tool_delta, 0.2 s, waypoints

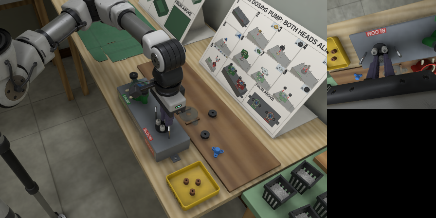R 11 623 537, 0 100 0, -48 0 88, 13. Base. Camera 706, 0 73 68, 100 0 0

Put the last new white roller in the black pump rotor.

R500500506500500500497 B500500500
